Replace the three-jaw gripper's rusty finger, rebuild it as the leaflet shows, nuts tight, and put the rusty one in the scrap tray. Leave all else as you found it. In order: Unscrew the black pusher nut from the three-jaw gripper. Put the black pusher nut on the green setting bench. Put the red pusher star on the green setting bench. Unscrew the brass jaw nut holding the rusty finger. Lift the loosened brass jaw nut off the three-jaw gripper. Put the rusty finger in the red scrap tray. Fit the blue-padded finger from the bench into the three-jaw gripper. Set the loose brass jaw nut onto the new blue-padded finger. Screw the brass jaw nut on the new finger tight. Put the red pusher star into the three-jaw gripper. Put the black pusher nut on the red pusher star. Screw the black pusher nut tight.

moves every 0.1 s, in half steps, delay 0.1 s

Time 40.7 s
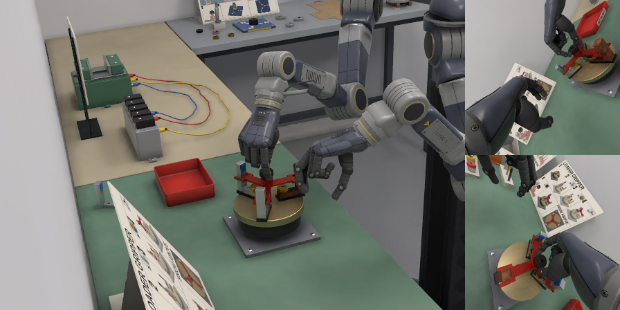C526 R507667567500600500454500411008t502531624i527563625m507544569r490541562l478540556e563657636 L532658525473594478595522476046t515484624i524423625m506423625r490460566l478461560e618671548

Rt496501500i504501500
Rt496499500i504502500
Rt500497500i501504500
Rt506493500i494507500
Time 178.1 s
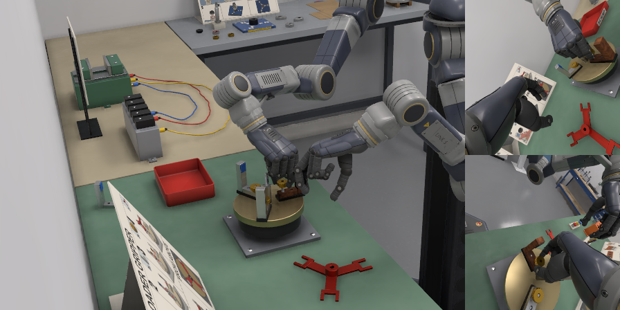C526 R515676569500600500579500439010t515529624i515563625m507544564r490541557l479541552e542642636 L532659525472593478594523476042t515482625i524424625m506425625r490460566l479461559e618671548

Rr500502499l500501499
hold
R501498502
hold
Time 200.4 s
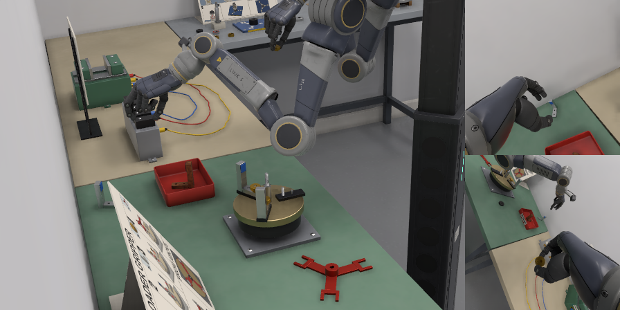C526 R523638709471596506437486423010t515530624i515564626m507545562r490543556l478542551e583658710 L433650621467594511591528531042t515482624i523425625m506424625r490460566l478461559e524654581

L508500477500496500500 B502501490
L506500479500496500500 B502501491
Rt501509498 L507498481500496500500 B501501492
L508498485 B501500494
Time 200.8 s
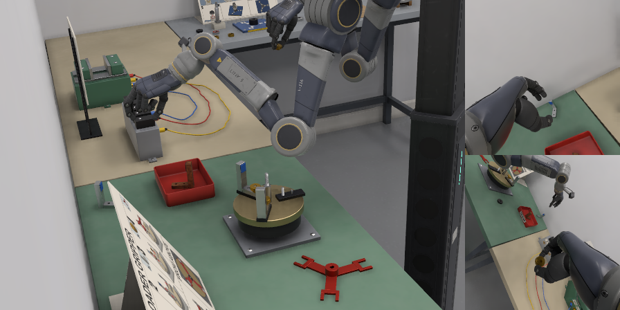C526 R525638711472596507434486426010t515530624i515564626m507545562r490543556l478542551e584658710 L433650621467594511591528530042t515482624i523425625m506424625r490460566l478461559e524655584

L507498488500498500500 B501500495
L505498490 B501500495
L504498493500498500500e500496492 B501500496
L505498494 B500500497
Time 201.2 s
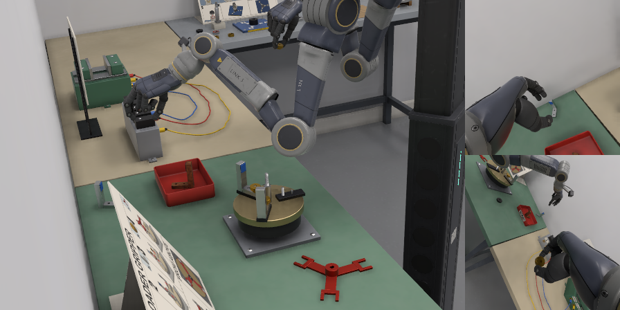C526 R526638713472596508433486427010t515529624i515563626m507545562r490543556l478542551e585658711 L433650621468594511591528530042t515482624i523425625m506424625r490460566l478461559e525656585

L503498495
hold
hold
hold
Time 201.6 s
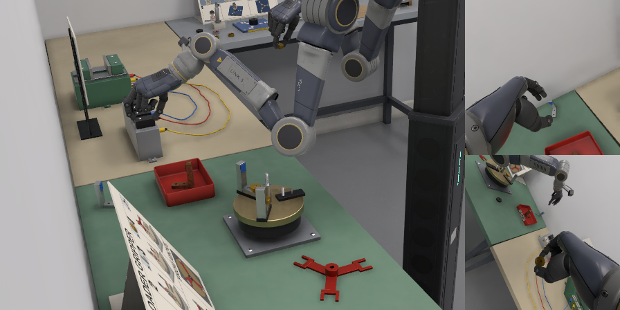C526 R526638713472596508433486427010t515529624i515563626m507545562r490543556l478542551e586658711 L433650621468594511591528530042t515482624i523425625m506424625r490460566l478461559e525656584

hold
L495506497501494502500
L485514492502486501500
L476522489504478501500
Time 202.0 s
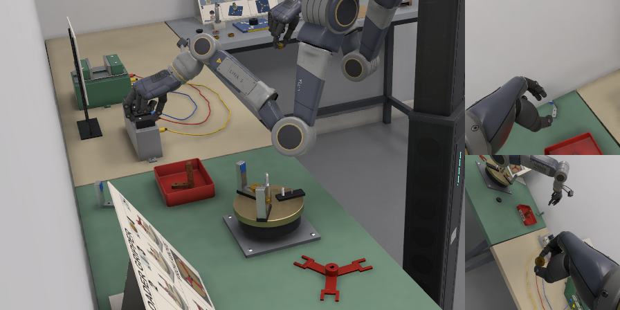C526 R526638713472596508433486427010t515529624i515563626m507545562r490543556l478542551e586658710 L432650621467594511590528532042t515482624i523425625m506424625r490460566l478461559e525656584

L471526486505472503500
L469530487505468503500
L469530487507466502500
L469528487509466502500
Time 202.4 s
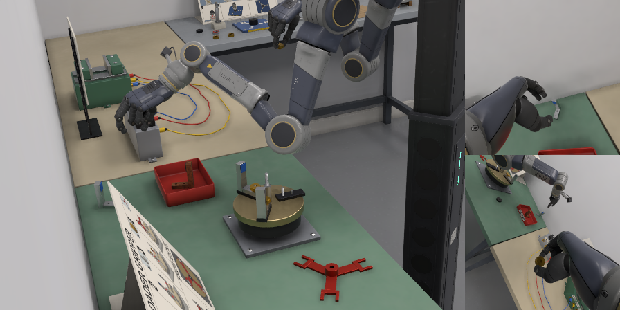C526 R526638713472596508433486427010t515529624i515563626m507545562r490543556l478542551e586658710 L425657618464593507580527553042t515482624i523425625m506424625r490460566l478461559e522655587

L471526486511466501500
L471526486511466501500
L471526486511466501500
L471526488511468501500e462480512
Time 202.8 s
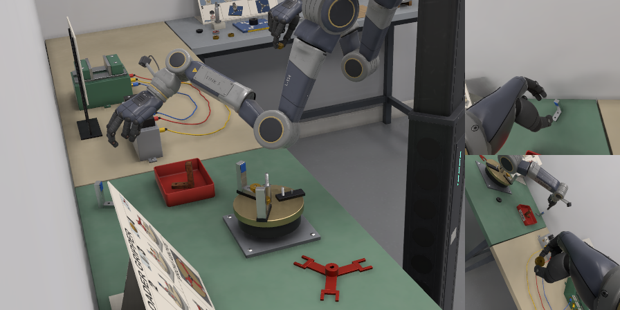C526 R526638713472596508433486427010t515529624i515563626m507545562r490543556l478542551e586658710 L418664614462593504564522574042t515482624i523425625m506424625r490460566l478461559e515653590

L471526488512468498500
L471526486512468498500
L471526486511466497500
L469528487513468496500
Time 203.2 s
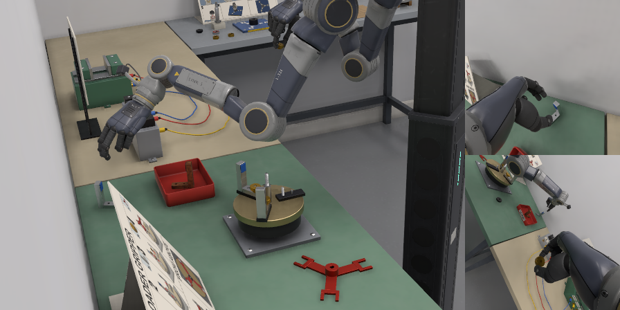C526 R526638713472596508433486427010t515529624i515563626m507545562r490543556l478542551e586658710 L411670611462593503543515589042t515482624i523425625m506424625r490460566l478461559e507649593

L467528487513468496500
L468528485513470496500
L471524486511474497500
L478520488507480496500
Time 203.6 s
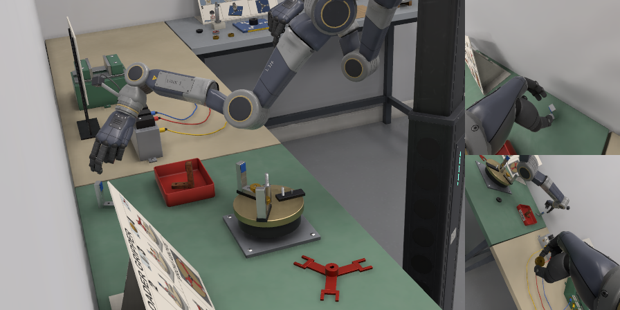C526 R526638713472596508433486427010t515529624i515563626m507545562r490543556l478542551e586658710 L403677608465594504521504598042t515482624i523425625m506424625r490460566l478461559e499643599

L485512492505488496500
L494504495504494499500
L500500500
hold
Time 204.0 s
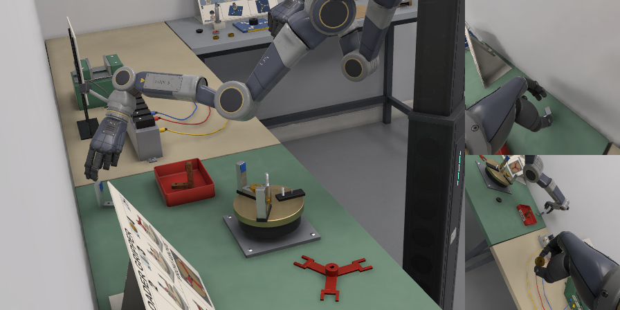C526 R526638713472596508433486427010t515529624i515563626m507545562r490543556l478542551e586658710 L400680607467594504513500599042t515482624i523425625m506424625r490460566l478461559e494638602

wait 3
L504496501
L505496503
hold
hold
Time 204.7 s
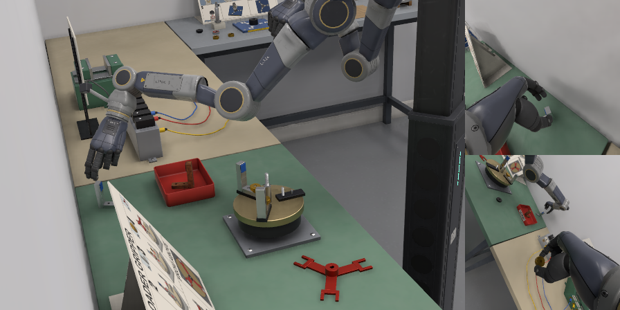C526 R526638713472596508433486427010t515529624i515563626m507545562r490543556l478542551e586658710 L400679607466594504513500599042t515482624i523425625m506424625r490460566l478461559e494638602

hold
L504514499
L503530497500498500500
L503534497
L502532499
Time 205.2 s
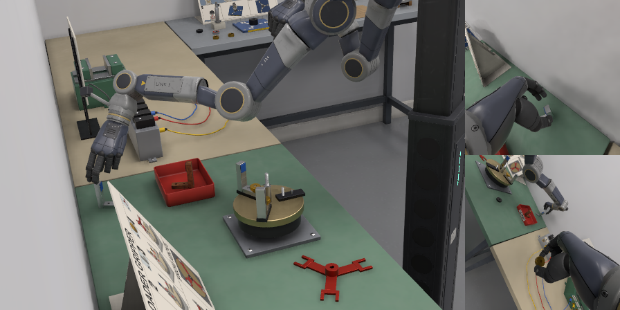C526 R526638713472596508433486427010t515529624i515563626m507545562r490543556l478542551e586658710 L400683607466594504513500599042t515482624i523425625m506424625r490460566l478461559e494639602

L502532501
L504532501501500502500
L504532499
L504528499
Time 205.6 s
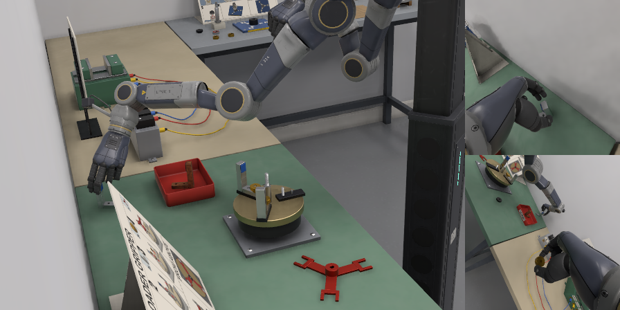C526 R526638713472596508433486427010t515529624i515563626m507545562r490543556l478542551e586658710 L400690607466594504512500599042t515482624i523425625m506424625r490460566l478461559e495639604

L502514499
hold
hold
Lt500496500i500504500m500505500
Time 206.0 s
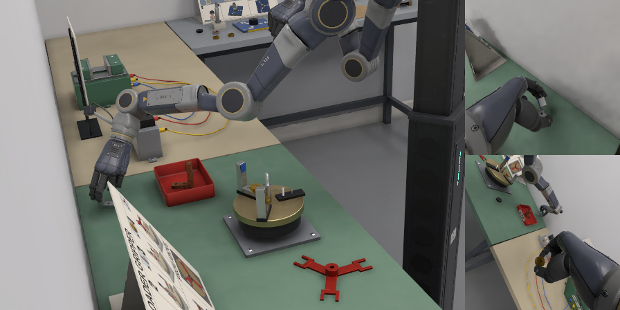C526 R526638713472596508433486427010t515529624i515563626m507545562r490543556l478542551e586658710 L400694607466594504512500599042t515482624i523425625m506424625r490460566l478461559e495640604

Lt500495500i500505500
Lt500495500i500505500m501505500
Lt500496500i500505500m501505500
Lt500496500i500505500m500505500
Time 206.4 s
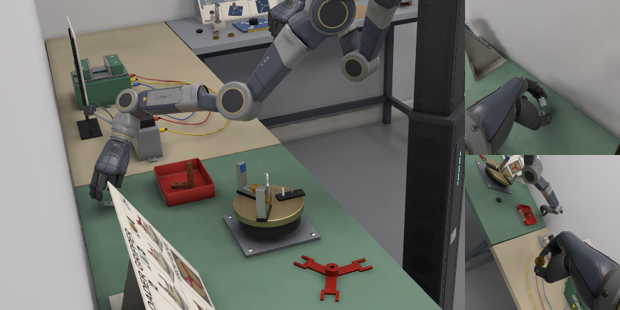C526 R526638713472596508433486427010t515529624i515563626m507545562r490543556l478542551e586658710 L400694607466594504512500599032t515477624i523430625m506430625r490460566l478461559e495640604

Lt500496500i500505500m500506500
Lt500496500i500505500m500506500
Lt500495500i500505500m500506500
Lt500495500i500505500m500506500
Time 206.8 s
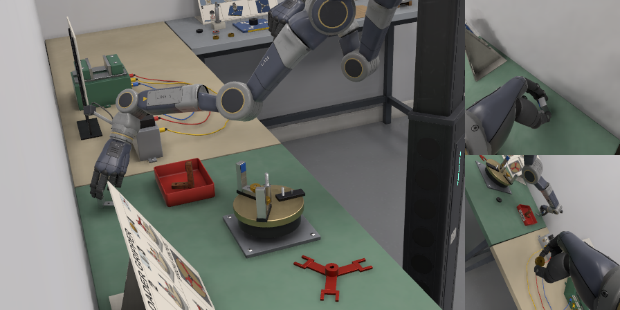C526 R526638713472596508433486427010t515529624i515563626m507545562r490543556l478542551e586658710 L400694607466594504512500599021t515472624i523436626m507437626r490460566l478461559e495640604

Lt500495500i500506500m500501500
Lt500496499i500502499m500503499
Lt501488496i499505498m499506497r500500498l500499498
Lt502480493i498509496m499510495r500500497l501500497
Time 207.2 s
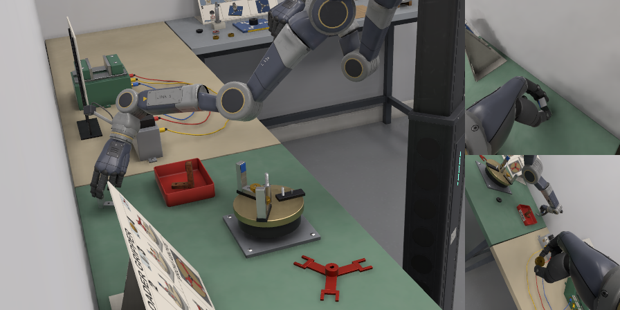C526 R526638713472596508433486427010t515529624i515563626m507545562r490543556l478542551e586658710 L400694607466594504512500599017t515471625i524439626m507438626r490460566l478461559e495640604

Lt502479492i498510496m499511494l501499497
Lt502479493i499511496m500512495r500500497l501499497
Lr500500497
Ll500500498
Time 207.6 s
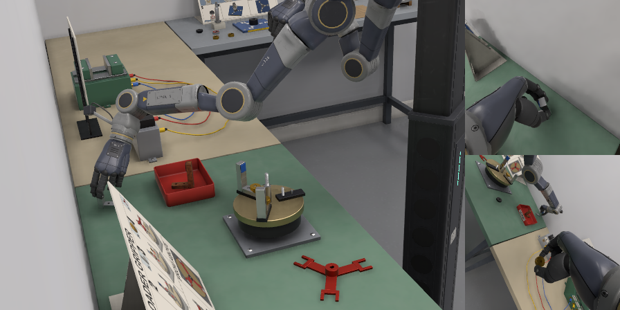C526 R526638713472596508433486427010t515529624i515563626m507545562r490543556l478542551e586658710 L400695607466594504512500599014t515469624i524439625m506439625r490460562l479460555e495640604

Lr500500497l500500498
hold
L502494501r500499497l500499498
L502482501
L504468501500502500500
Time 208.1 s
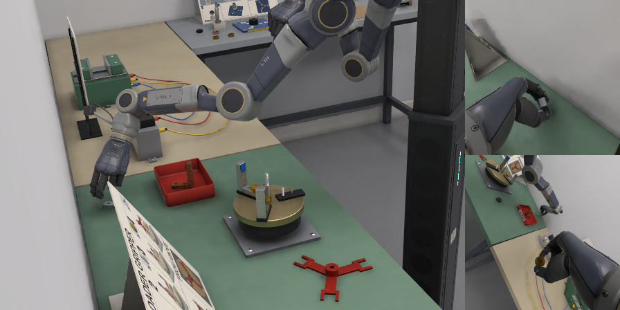C526 R526638713472596508433486427010t515529624i515563626m507545562r490543556l478542551e586658710 L400694607466594504512500599014t515469624i524440625m507439625r490460559l479460553e495640604

L509464503498508501500r500499499l500499499
L515464508495514504500e514514479
L526466515493522504500
L534466523491528505500r500499499l500500499
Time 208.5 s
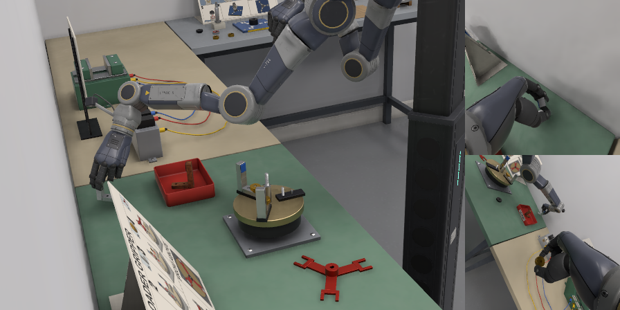C526 R526638713472596508433486427010t515529624i515563626m507545562r490543556l478542551e586658710 L401688608465594505518502598014t515469624i524440625m507439626r490459557l478458552e497642601

L540468528489532505500
L540472530489534505500
L540476530489534505500
L540476528487534506500
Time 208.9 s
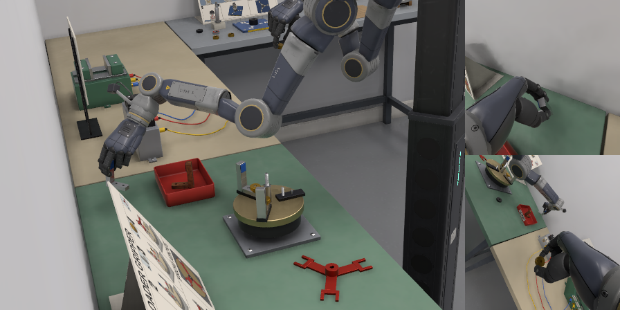C526 R526638713472596508433486427010t515529624i515563626m507545562r490543556l478542551e586658710 L409682613463593506540510591014t515469624i524440625m507440626r490458556l478458551e507649596

L537478526487534504500
L537480526487534504500
L537480526489534503500e538516486
L537480526488534502500t503479493r499499500
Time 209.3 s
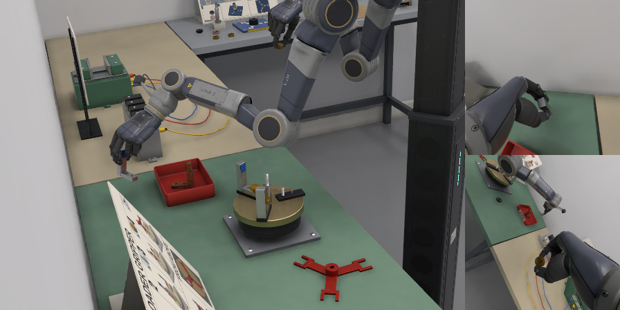C526 R526638713472596508433486427010t515529624i515563626m507545562r490543556l478542551e586658710 L416677619462592507561520576014t515469624i524440625m507440626r490458556l478458551e517655594

L537482526486534502500
L535482525486534502500
L535482525486534502500
L535482525488534502500
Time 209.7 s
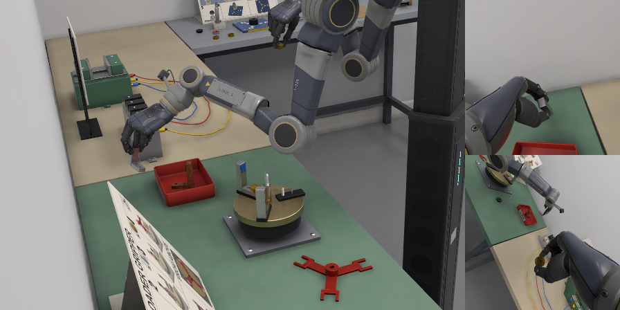C526 R526638713472596508433486427010t515529624i515563626m507545562r490543556l478542551e586658710 L424674625462592507578527556014t516469624i524440625m507440625r490457556l478458551e526658592

L535484525488534502500
L532484524486534502500
L532484524485534500500e526506496
L534484523487534500500e524504497
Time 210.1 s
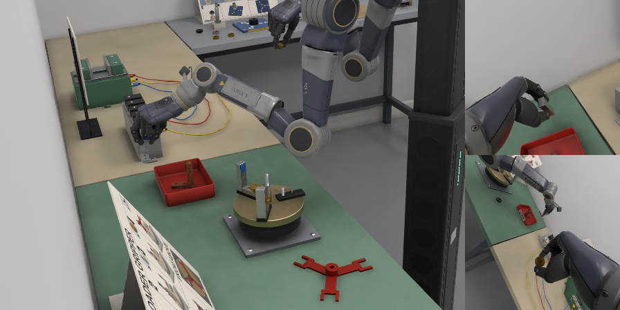C526 R526638713472596508433486427010t515529624i515563626m507545562r490543556l478542551e586658710 L431671631463593508589533531013t516469624i524440625m507441625r489457556l478458551e534661592

L534486523487534500500e523504499
L532484524487534500500
L532484522487534500500
L532486524487534498500
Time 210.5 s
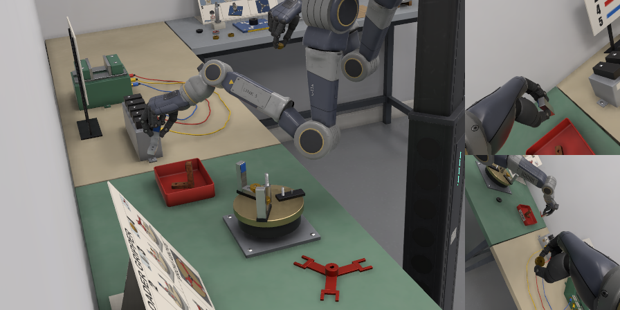C526 R526638713472596508433486427010t515529624i515563626m507545562r490543556l478542551e586658711 L437668636466594507594534504013t516469624i524440625m507441625r489457556l478458551e539662592

L532486524487534498500
L532484522487534498500
L534486521489534497500
L532486522489534497500
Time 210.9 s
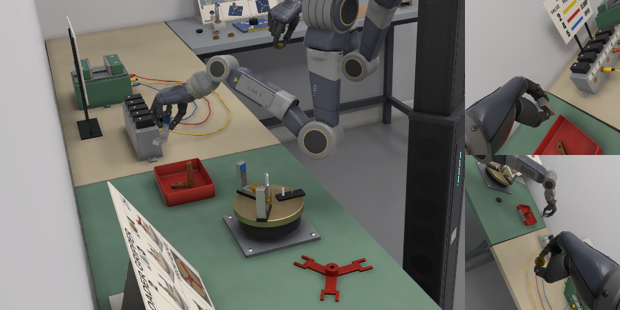C526 R526638713472596508433486427010t515529624i515563626m507545562r490543556l478542551e586658711 L444665641469595507592532476013t516469624i524440625m507441625r489457556l478458551e541662591

L532486524488534495500e474488468
L532486522488534495500e466484464
L532486522488534495500e462484465
L532486522490534495500e459482469
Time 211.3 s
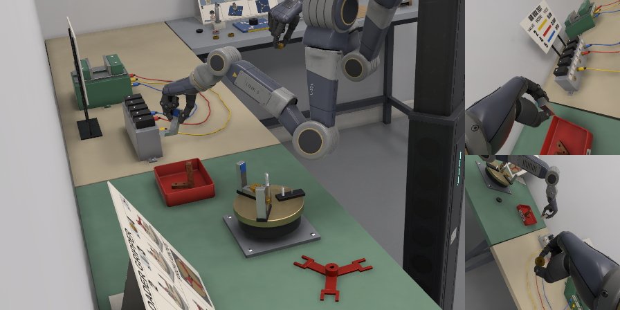C526 R526638713472596508433486427010t515529624i515563626m507545562r490543556l478542551e586658710 L451663646473596505583526451013t516469624i524440625m507441625r489457556l478458551e537660586

L532486524489534493500e455478470
L532486524489534493500e454476472
L532484524492534494500e453474475
L532484524491534492500
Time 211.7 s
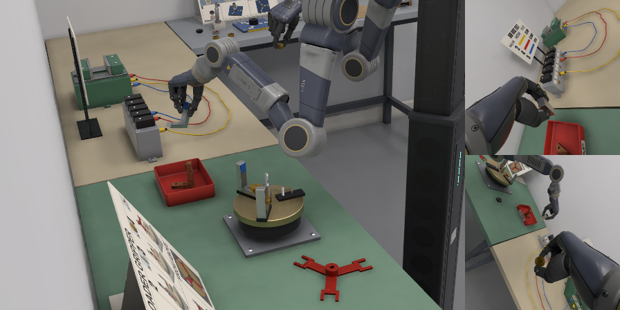C526 R526638713472596508433486427010t515529624i515563626m507545562r490543556l478542551e586658710 L457660651479598504568517429013t516469624i524440625m507441625r489457556l478458551e528655580

L532486524491534492500
L532486524491534492500
L533486526493534492500
L533486526493534490500
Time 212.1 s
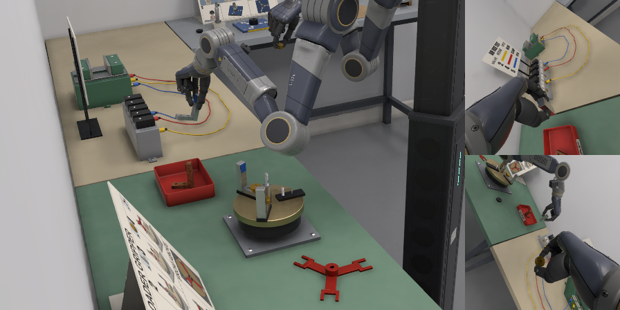C526 R526638713472596508433486427010t515529624i515563626m507545562r490543556l478542551e586658710 L464658656485599502548509413013t516469624i524440625m507441625r489457556l478458551e518649576

L535486525493534490500m499509496
L535484525495534489500
L535484527495534489500
L535486527495534489500
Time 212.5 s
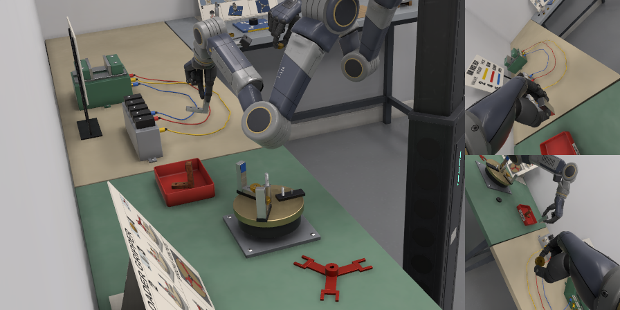C526 R526638713472596508433486427010t515529624i515563626m507545562r490543556l478542551e586658710 L470655661492600500528502404013t516469624i524440625m507441625r489457556l478458551e508644577

L536486529497534489500
L536484529498534488500
L538484528498534486500e462472526
L538484530498532486500e463472530
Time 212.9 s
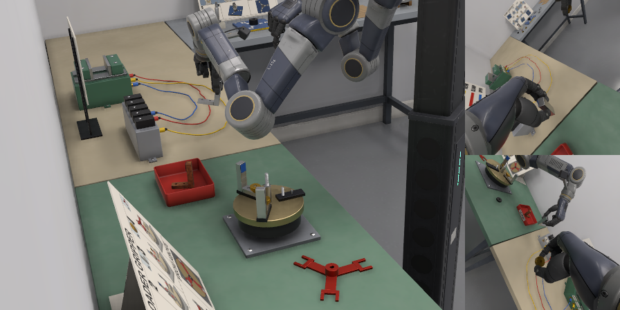C526 R526638713472596508433486427010t515529624i515563626m507545562r490543556l478542551e586658710 L479652668502600497498497400013t516469624i524440625m507441625r489457556l478458551e499639582

L538486530498530486500e468478533
L535486527498528488500
L529488520499520490500
L521492514500514494500
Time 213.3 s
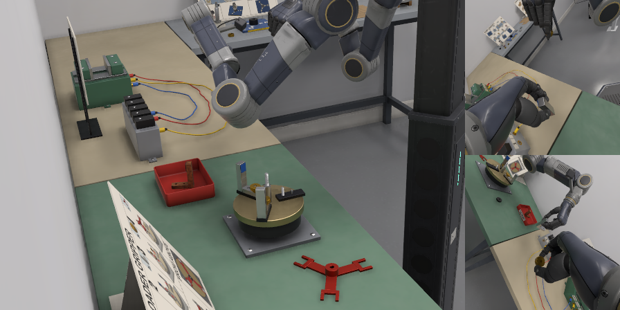C526 R526638713472596508433486427010t515529624i515563626m507545562r490543556l478542551e586658710 L487650674511599494475497403013t515468624i524440625m507441625r489457556l478458551e492634588

L512494507
hold
L501498498500500500500
hold
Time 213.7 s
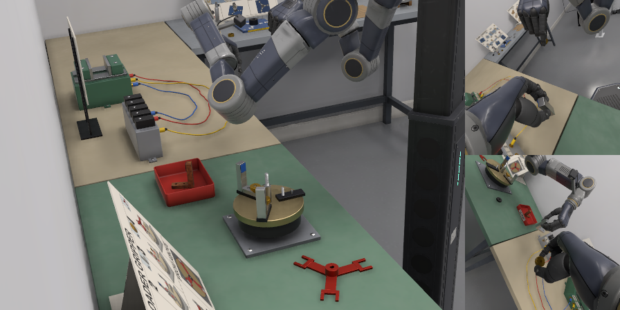C526 R526638713472596508433486427010t515529624i515563626m507545562r490543556l478542551e586658710 L490649677513599493469497405013t515468624i524440625m507441625r489457556l478458551e491633591

L502498499
B499501506
B496502516
B492503527
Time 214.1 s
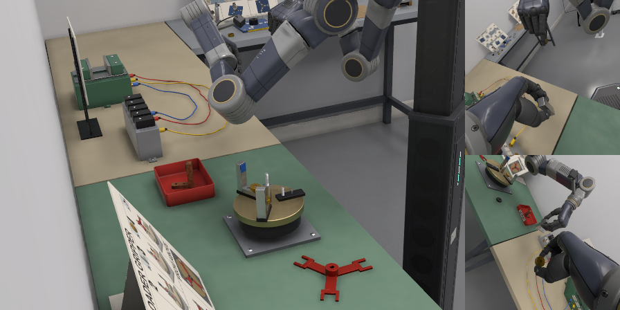C526 R525638713472596508433486427010t515529624i515563626m507545562r490543556l478542551e586658710 L489649676514599493469497405013t515468624i524440625m507441625r489457556l478458551e491633590

Lt503479492i497511496 B489504538
B487505548
B485506557
B483507564
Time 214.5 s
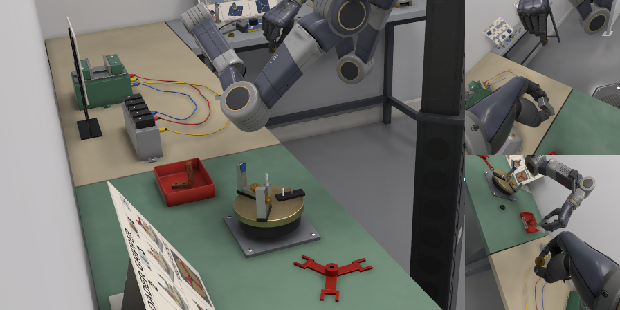C526 R521638701471596505442486420010t515529624i515563626m507545562r490543556l478542551e581658705 L489649660514599494480497402013t515468624i524439625m507441626r489457556l478458551e500633575

B481508570
B480508575
B479508578
B479508578
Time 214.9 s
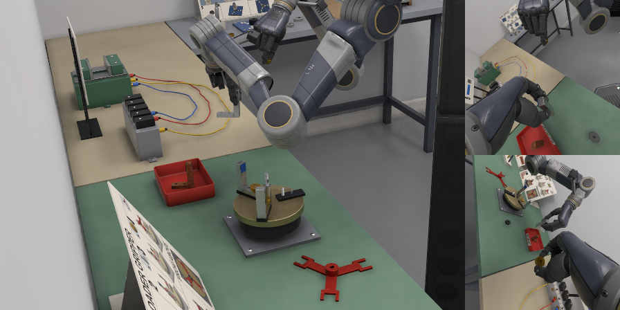C526 R514638677471596498460486410010t515529624i515563626m507545562r490543556l478542551e572658693 L491649630515599498501497400013t516468624i523439625m506441626r489457556l478458551e520633550

B479508577
B480507575
B481507572
B483507566
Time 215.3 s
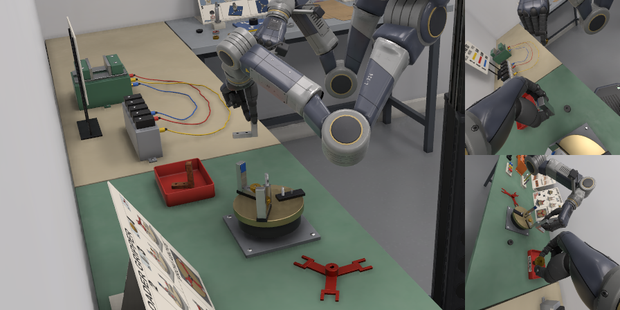C526 R514638649472596492482486403010t515529624i515563626m507545562r490543556l478542551e566658679 L503649598515599501524498403013t516468624i523439625m506441626r489457556l478458551e549633527

B484507558
B487506550
B489504540
B492503530
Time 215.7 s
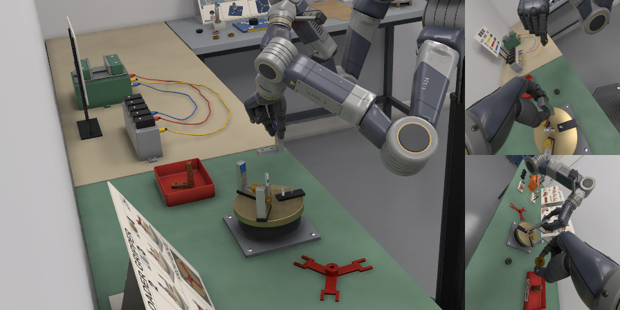C526 R518638628474596487500486401010t515529624i515563626m507545562r490543556l478542551e564658667 L516649576515599504541498409013t516468624i523439625m506441626r489457556l478458551e574633514

B495502519
hold
hold
hold
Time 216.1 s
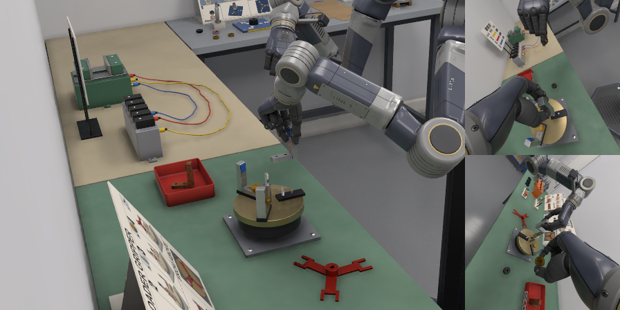C526 R520638621475596485506486401010t515529624i515563626m507545562r490543556l478542551e563658662 L521649569514599505547498412013t516468624i523439625m506441626r489457556l478458551e584633511

hold
hold
hold
hold
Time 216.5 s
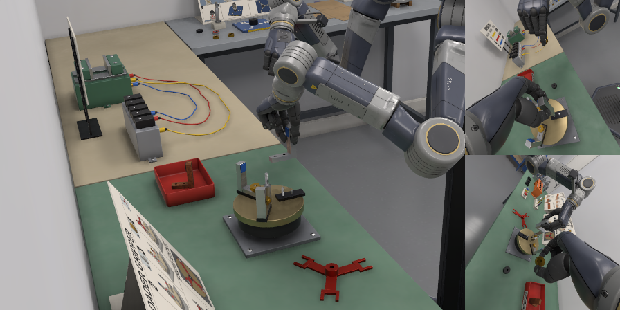C526 R519638621475596485506486401010t515529624i515563626m507545562r490543556l478542551e563658663 L521649570515599505546497412013t516468624i523439625m506441626r489457556l478458551e583633511

hold
hold
L508506506504502501500
L516514510511504503500
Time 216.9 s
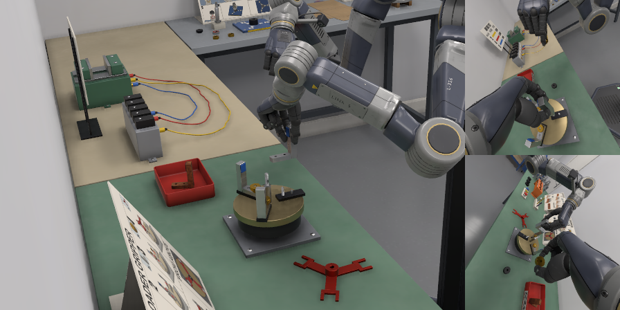C526 R519638621475596485506486401010t515529624i515563626m507545562r490543556l478542551e563658663 L521649570515599505547497412013t516468624i523439625m506441626r489457556l478458551e583633511

L518518511514506504500
L517522509514506504500t502480493i498512496m499510495
L512526507511506501500
L506530505
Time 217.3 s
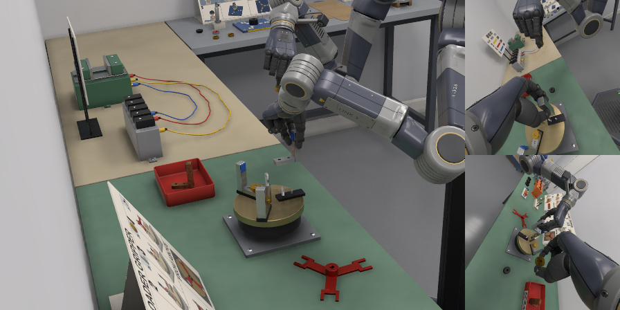C526 R520638621475596485506486401010t515529624i515563626m507545562r490543556l478542551e563658663 L524653572513598513543507410013t515468624i523439625m506441626r489457556l478458551e589639514

L502536501
L502540501
L502536501
L502528501
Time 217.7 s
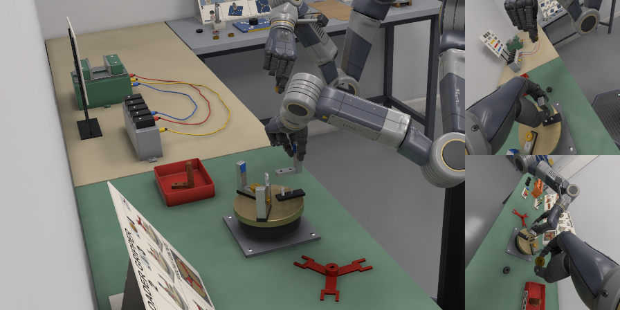C526 R519638621475596485506486401010t515529624i515563626m507545562r490543556l478542551e563658663 L524661572513598515542509410013t515468624i523439625m506441625r489457556l478458551e593643517

L502516501
L502504501501500502500
hold
hold
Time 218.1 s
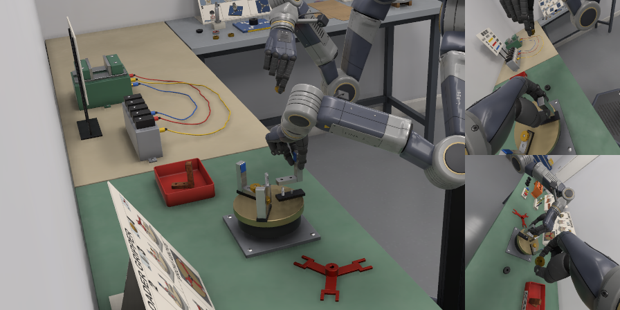C526 R520638621475596485506486401010t515529624i515563626m507545562r490543556l478542551e563658663 L524666572513598516542509410013t515468624i523439625m506441625r489457556l478458551e594645518

L502496501500500500500
L502496501501500496500
L500496500502500493500
L500500500503500495500
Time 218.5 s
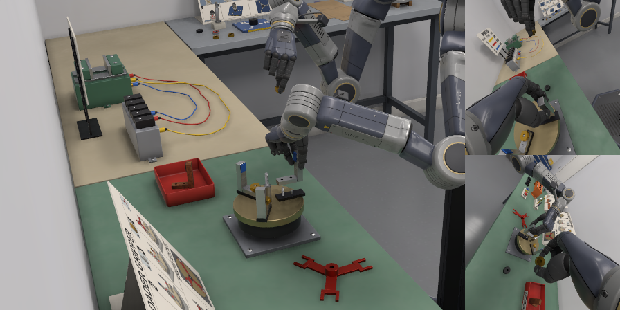C526 R520638621475596485506486401010t515529624i515563626m507545562r490543556l478542551e563658663 L524665572514598516542509410013t515468624i523439625m506441625r489457556l478458551e594645518

L502502499
L502504501
L502506501
L502508501e503500497
